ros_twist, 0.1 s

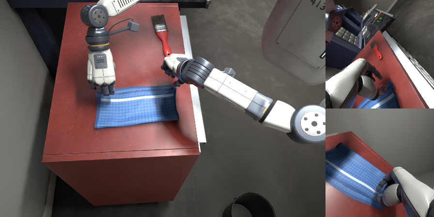R 434 -376 53, -1 1 -100, 66 75 0, 0, tips 15 35 124, 16 56 125, 6 44 74, -10 41 66, -21 39 60. L 268 -256 53, 10 -18 -98, 65 75 -7, 7, tips 15 -31 124, 15 -63 125, 6 -43 74, -10 -40 66, -21 -40 59. Camera 684 1 721, -40 -28 -87, -66 75 6

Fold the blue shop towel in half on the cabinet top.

right_twist: {linear: {x: -0.013, y: 0.019, z: -0.054}, angular: {x: 0.00, y: 0.00, z: 0.00}}
right_gripper: {position: 0.000}
right_thumb: {thumb_x: 0.001, thumb_y: 0.042, thumb_z: -0.013}
right_index: {index_x: 0.002, index_y: -0.045, index_z: -0.013}
right_middle: {middle_x: 0.010, middle_y: 0.000, middle_z: -0.011}
right_ring: {ring_x: 0.000, ring_y: 0.010, ring_z: -0.011}
right_little: {little_x: -0.011, little_y: 0.000, little_z: -0.011}
left_twist: {linear: {x: -0.010, y: -0.046, z: -0.070}, angular: {x: 0.00, y: 0.00, z: 0.00}}
left_gripper: {position: 0.002}
left_thumb: {thumb_x: 0.000, thumb_y: 0.000, thumb_z: 0.000}
left_index: {index_x: 0.000, index_y: 0.017, index_z: 0.001}
left_middle: {middle_x: 0.000, middle_y: 0.000, middle_z: 0.000}
left_ring: {ring_x: 0.000, ring_y: 0.000, ring_z: 0.000}
left_little: {little_x: 0.000, little_y: 0.000, little_z: 0.000}
